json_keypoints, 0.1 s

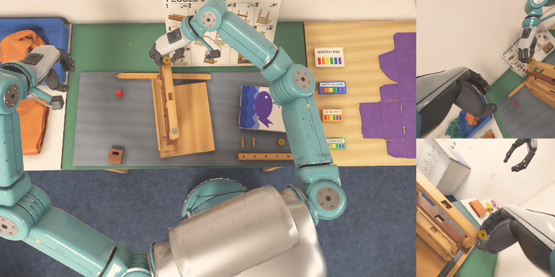R 598 -23 333, 6 20 -98, 15 97 21, 22, tips 15 29 124, 24 66 125, 6 65 125. L 561 224 508, 0 0 -100, -91 42 0, 33, tips 15 -23 125, 24 -70 125, 7 -71 126. Base. Camera 188 13 1154, 16 -7 -98, -38 -93 0
{"right": {"points": [591.7, -47.3, 449.9, 595.2, -43.3, 328.2, 601.6, -2.8, 337.0], "thumb": [15.2, 28.7, 124.2], "index": [23.6, 65.9, 125.3], "middle": [6.1, 65.2, 125.3]}, "left": {"points": [560.6, 223.7, 628.0, 536.8, 235.0, 508.0, 584.5, 212.7, 508.0], "thumb": [15.5, -22.9, 124.6], "index": [23.8, -70.1, 125.2], "middle": [6.8, -71.0, 125.7]}, "base": [0.0, 0.0, 0.000]}

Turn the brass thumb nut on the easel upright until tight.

{"right": {"points": [590.7, -47.9, 450.1, 590.4, -33.9, 330.2, 604.1, -12.8, 335.4], "thumb": [16.2, 41.7, 120.2], "index": [22.6, 56.9, 123.3], "middle": [6.1, 57.2, 122.3]}, "left": {"points": [560.4, 223.1, 628.1, 536.4, 234.6, 508.1, 584.5, 212.1, 508.1], "thumb": [15.6, -23.4, 124.7], "index": [23.8, -70.8, 125.1], "middle": [6.8, -70.9, 125.7]}, "base": [0.0, -0.1, 0.000]}
